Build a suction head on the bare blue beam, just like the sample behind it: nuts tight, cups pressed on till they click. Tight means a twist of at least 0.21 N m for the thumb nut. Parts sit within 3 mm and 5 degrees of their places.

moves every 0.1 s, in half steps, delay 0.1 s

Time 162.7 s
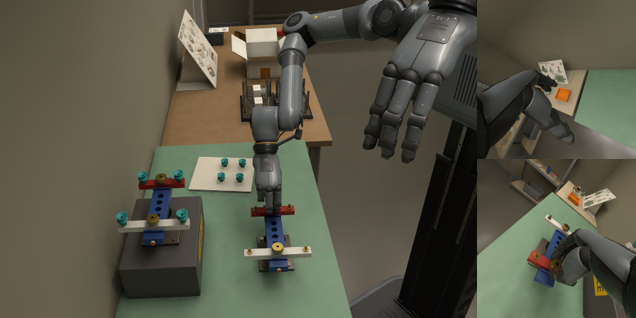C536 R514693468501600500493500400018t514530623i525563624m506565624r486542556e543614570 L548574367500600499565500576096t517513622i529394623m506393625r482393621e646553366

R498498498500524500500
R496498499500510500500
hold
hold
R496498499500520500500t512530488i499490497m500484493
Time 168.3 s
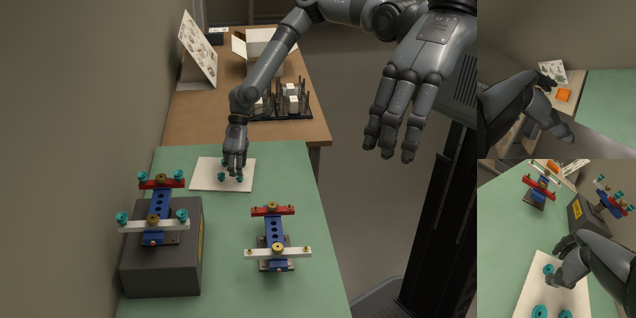C536 R492704525500600500468500405043t517516624i526576625m506576625r487540567e554598584 L548574367500600499565500576096t517513622i529394623m506393625r482393621e646553366

R500532502i499494500m500495500e500524496
R500524502t500505500i499494500m500495500
R500516502t500505500i499494500m500495500
R500508500t500505500i499494500m500495500
R500504500t500505500i499494500m500495500
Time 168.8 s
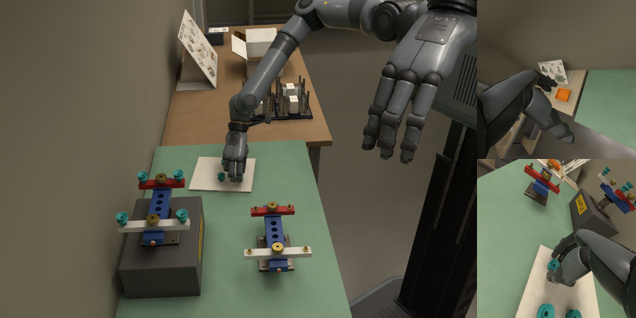C536 R491711526501600500468500405027t517524624i525568625m506568625r487540567e554604583 L548574367501600499565500576096t517513622i529394623m506393625r482393621e646553366

Rt499505500i499494500m500495500
Rt499505500i499494500m500495500
Rt500500499i500499500m500495500
Rt501506498i500496498m500498499
Rt502514496i499493497m500496497r500500498
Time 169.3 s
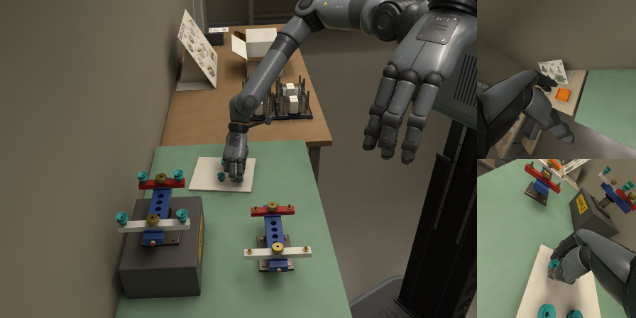C536 R491712526500600500468500405018t516528624i525562626m506562625r487540567e553604582 L548574367500600499565500576096t517513622i529394623m506393625r482393621e646553366

Rt502520494i499490496m500494496r500500497
Rt501516496i499492498m500495498
Rm500494498r500500497
R500492500i499491498r500500497
R500482498t502513496i499491497
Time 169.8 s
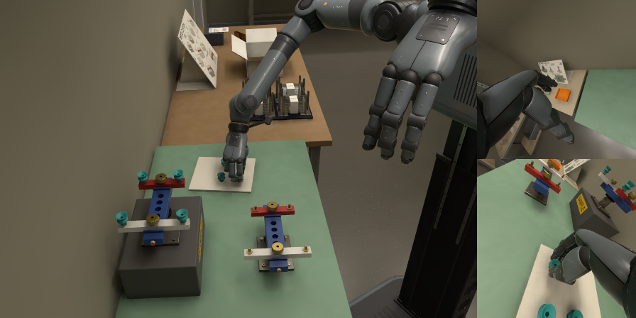C536 R491712526501600500468500405013t516532623i525561625m506562624r487540563e554604582 L548574367500600499565500576096t517513622i529394623m506393625r482393621e646553366

R503464490r500500497
R505450477
R509438461
R513436444r500501498
R513436428t502514496r500501498
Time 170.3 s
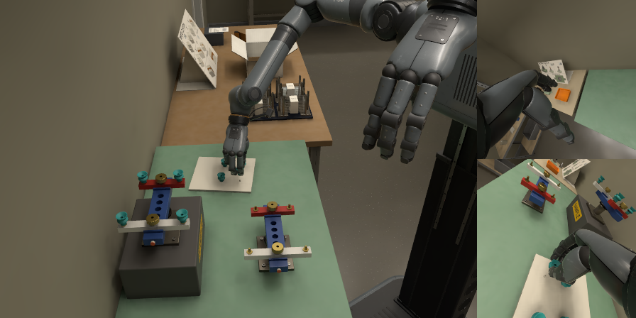C536 R492701521500600500468500405012t516532623i525560625m506561624r487540560e553596583 L548574367501600499565500576096t517513622i529394623m506393625r482393621e646553366

R516444419t502515495i499491497m500494497
R518450413500498500500r500501499
R519458409r500501499
R517464407r500501499
R517470407
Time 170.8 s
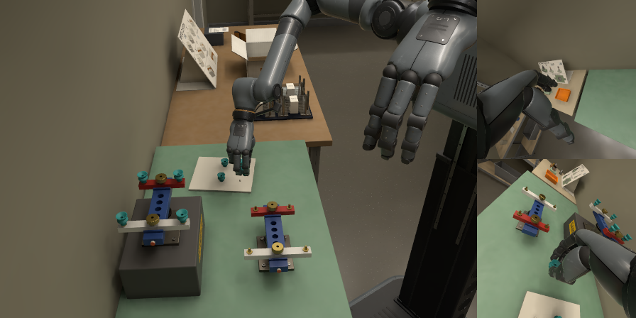C536 R496686499500600500469500405011t516532623i525560625m506561624r487542557e550592581 L548574367501600499565500576096t517513622i529394623m506393625r482393621e646553366

R519476407
R519482409
R516492417
R512502432
R509512455
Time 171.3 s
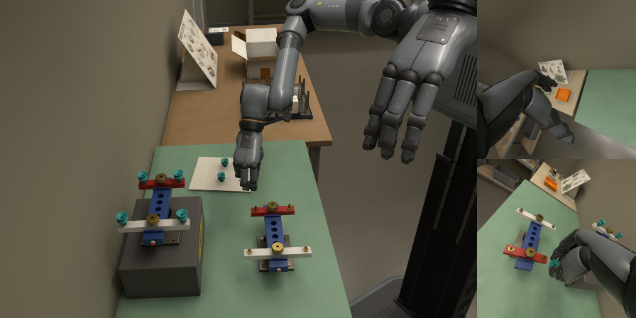C536 R501681474501600500469501405011t516532623i525560625m506561624r487542557e544605574 L548574367501600499565500576096t517513622i529394623m506393625r482393621e646553366

R507518473
R503518490
R500514498
R500510502
R500506500
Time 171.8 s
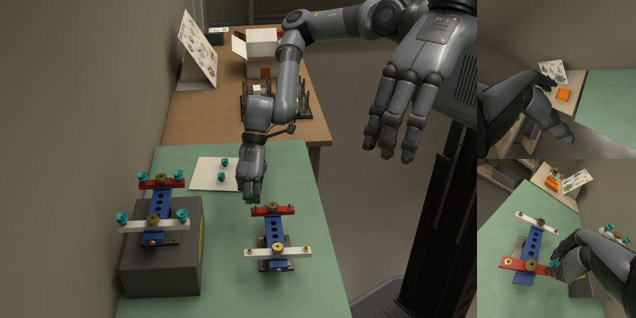C536 R502685467501600500469500405011t516532623i525560625m506561624r487542557e542612570 L548574367500600499565500576096t517513622i529394623m506393625r482393621e646553366

hold
hold
hold
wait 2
R502504502
R502506502
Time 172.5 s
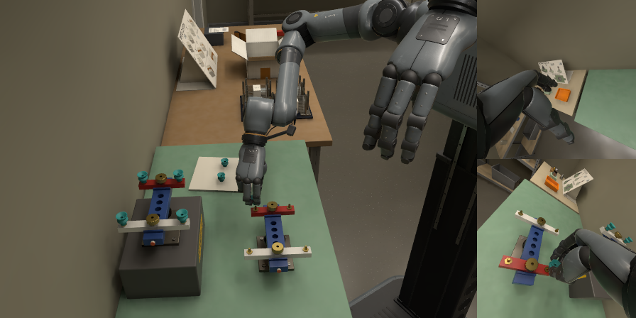C536 R502686467500600500469500405011t516532623i525560625m506561624r487542557e543612570 L548574367500600499565500576096t517513622i529394623m506393625r482393621e646553366

R502506502
R500508500
R500508498
R498506498
R498504498
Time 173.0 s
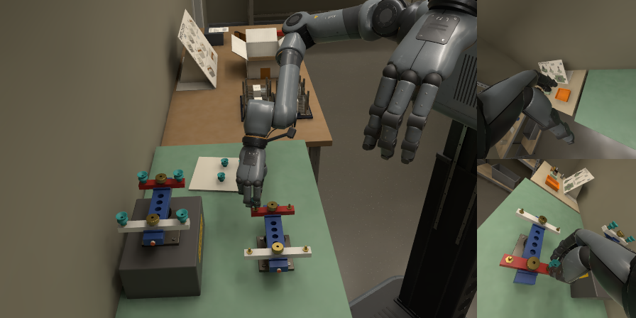C536 R502688467500600500469500405011t516532623i525560625m506561623r487542557e543614569 L548574367500600499565500576096t517513622i529394623m506393625r482393621e646553366

R498504498
R498508500t503516495i499490496m500494498r500501500
R500510502t503517495i499489496m500493498
hold
hold
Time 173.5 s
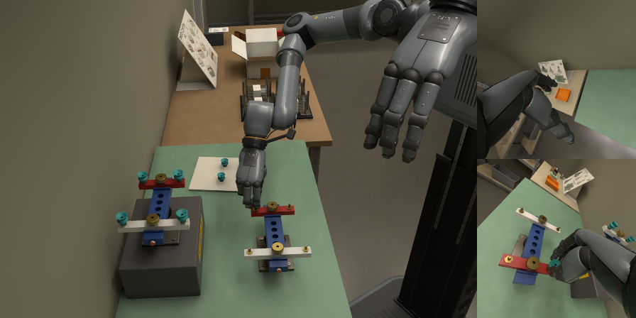C536 R502688467500600500469500405011t517532623i525560624m506561624r486543557e543614569 L548573367500600499565501576096t517513622i529394623m506393625r482393621e646553366

hold
hold
R502506500t503523492i499487495m500491496
R502516500t504529488i499484494m500488494
R500518500t504530488
